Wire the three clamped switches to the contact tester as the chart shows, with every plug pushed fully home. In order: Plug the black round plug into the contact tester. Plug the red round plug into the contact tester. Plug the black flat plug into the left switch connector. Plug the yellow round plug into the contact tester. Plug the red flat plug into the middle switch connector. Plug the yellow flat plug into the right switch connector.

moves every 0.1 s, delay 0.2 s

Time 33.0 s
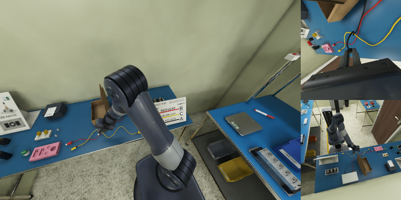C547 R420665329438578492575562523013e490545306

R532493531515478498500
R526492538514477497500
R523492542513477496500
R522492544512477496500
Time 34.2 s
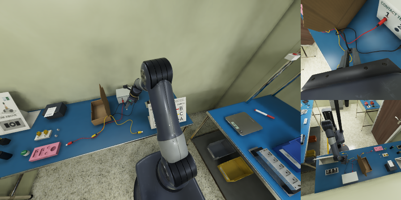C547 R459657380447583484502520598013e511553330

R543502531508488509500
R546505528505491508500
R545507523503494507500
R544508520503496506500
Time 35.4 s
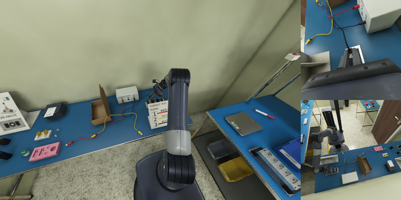C547 R503665406435574482473500596013e536572348

hold
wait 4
R499499499
hold
hold
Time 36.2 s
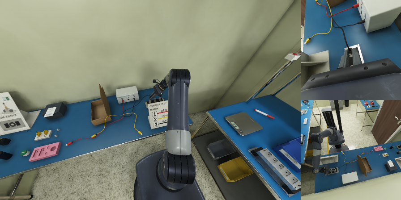C547 R503665406435574482473500596013e536572348

hold
R501501499
R500503500
R500504500
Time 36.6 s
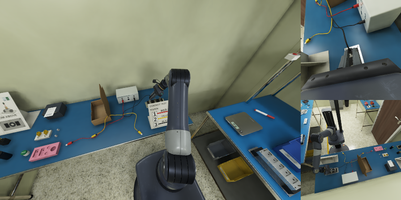C547 R503665406435574482473500596013e536573348

R501504499
R501504499
R501505499
R500505499
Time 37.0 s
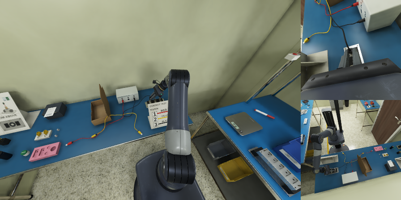C547 R503668406435574482473500596013e536574349

R500505499
R500506499
R500507499
R500506500
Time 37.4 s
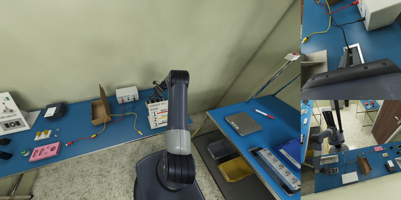C547 R503670406435573481473500596013e536575350

R500507500
R500507500
R500506500
R500507500
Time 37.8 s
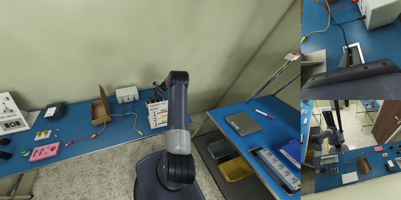C547 R503671406434573481473500596013e536577351

R500500500500500500500
R500500500500500499500
hold
hold
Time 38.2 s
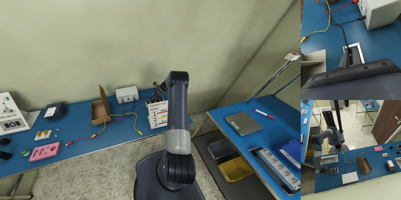C547 R503671406434573481472500596013e536577350

hold
hold
R500499499500500500500
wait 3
R500499499500500500515
R500499499500500500511
hold
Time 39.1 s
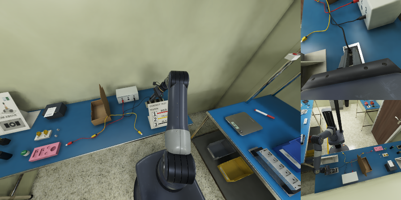C547 R503671406435573481472500596014e536576350

hold
R501499500
R504496501
R507492501501501500500
R510484502501501499505
